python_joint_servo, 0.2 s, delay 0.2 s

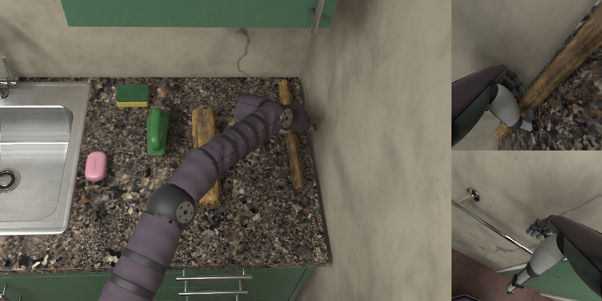R joints -52 17 -10 92 139 -60 -127, 481 91 268, 0 0 -100, 100 0 0, 114, tips 15 -24 137, 21 109 141, 4 109 141, -13 110 136, -28 111 118. L joints 64 51 31 40 -11 35 -66, 535 876 7, 12 38 -92, -99 0 -13, 19, tips 15 -17 123, 15 -64 123, 7 -37 66, -9 -36 58, -23 -35 52. Torso joints 480. Camera 264 99 1102, 6 55 -84, 100 -4 4
right.servo_j([-0.905, 0.299, -0.179, 1.600, 2.432, -1.049, -2.216])
right.gripper.move(0.114)
right.move_thumb(0.015, -0.024, 0.137)
right.move_index(0.021, 0.109, 0.141)
right.move_middle(0.004, 0.109, 0.141)
right.move_ring(-0.013, 0.110, 0.136)
right.move_little(-0.028, 0.111, 0.118)
left.servo_j([1.123, 0.888, 0.547, 0.698, -0.199, 0.607, -1.151])
left.gripper.move(0.019)
left.move_thumb(0.015, -0.017, 0.123)
left.move_index(0.015, -0.064, 0.123)
left.move_middle(0.007, -0.037, 0.066)
left.move_ring(-0.009, -0.036, 0.058)
left.move_little(-0.023, -0.035, 0.052)
torso.move(0.480)

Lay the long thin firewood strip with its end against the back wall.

right.servo_j([-0.905, 0.301, -0.179, 1.598, 2.432, -1.049, -2.216])
left.servo_j([1.101, 0.964, 0.545, 0.580, -0.264, 0.524, -1.222])
left.gripper.move(0.008)
left.move_thumb(0.016, -0.024, 0.121)
left.move_index(0.016, -0.059, 0.122)
left.move_middle(0.007, -0.037, 0.067)
left.move_ring(-0.009, -0.037, 0.058)
left.move_little(-0.023, -0.036, 0.052)
